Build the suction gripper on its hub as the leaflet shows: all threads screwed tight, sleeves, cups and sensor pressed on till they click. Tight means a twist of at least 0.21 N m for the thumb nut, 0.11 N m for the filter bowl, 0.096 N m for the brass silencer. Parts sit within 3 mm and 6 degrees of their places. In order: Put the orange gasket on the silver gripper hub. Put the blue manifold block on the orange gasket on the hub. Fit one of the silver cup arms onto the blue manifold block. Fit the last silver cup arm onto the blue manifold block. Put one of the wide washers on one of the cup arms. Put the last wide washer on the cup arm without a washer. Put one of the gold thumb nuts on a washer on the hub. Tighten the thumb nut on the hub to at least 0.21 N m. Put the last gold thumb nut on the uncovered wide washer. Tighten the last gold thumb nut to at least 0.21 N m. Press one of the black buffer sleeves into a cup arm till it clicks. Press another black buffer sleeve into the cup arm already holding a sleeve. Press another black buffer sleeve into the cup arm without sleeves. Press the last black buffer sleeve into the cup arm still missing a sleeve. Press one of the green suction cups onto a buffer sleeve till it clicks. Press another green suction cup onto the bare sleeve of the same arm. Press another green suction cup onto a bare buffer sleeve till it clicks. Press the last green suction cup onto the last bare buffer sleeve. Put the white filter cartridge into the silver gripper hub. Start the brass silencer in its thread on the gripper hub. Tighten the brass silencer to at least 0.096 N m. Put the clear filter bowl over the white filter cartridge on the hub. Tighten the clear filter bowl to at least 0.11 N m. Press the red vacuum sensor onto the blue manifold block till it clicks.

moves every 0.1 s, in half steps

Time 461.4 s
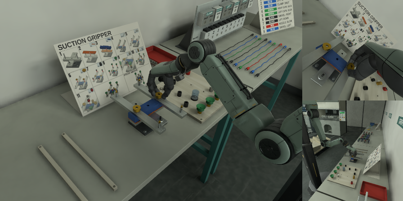C538 R513644438499600504420496560020t518536648i531577650m508575649r487549571e589617356

R498498496503566501500
R498498496502566499500r500501497
R496498497502568499500
R496498497502570499500
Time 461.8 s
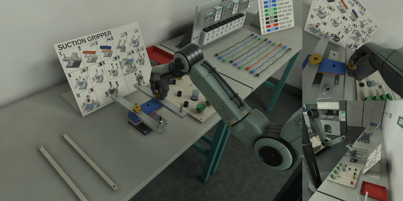C538 R513644438501600505466496594020t519536648i531577650m508575649r487551568e586618352

R497498499500570500500r500501499
R496498500500570500500
R496498500501576497500
R496498500501580497500
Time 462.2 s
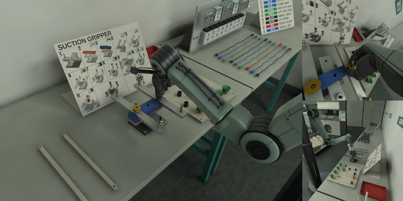C538 R513644438504600504521496598020t519536648i531577650m508574649r487551567e576614355

R496498500499574498500t501505499i499497499m500498499
R496498500500556500500t500501500i500499500m500499500
R496498502502536499500t500499500i500501500m500501500
hold
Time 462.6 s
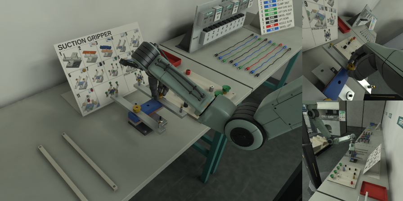C538 R513644438505600503554495584023t518534648i531577650m508575650r487551567e566609360

R497498499t501499500i500502500m500501500
Ri500502500m500501500
Rt501497500i500504500m500504500
Ri500503500
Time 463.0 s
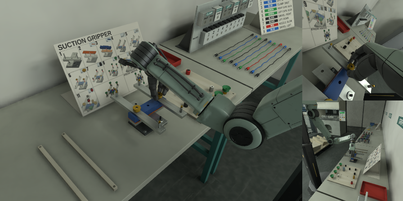C538 R512644438505600503554495584028t519533648i531581650m508578650r487551567e565608360

hold
R500500500498480501500m500503500r500498505
R502500499498446501500m500502500r500499506
R504500498500424500500t500499500r500499506
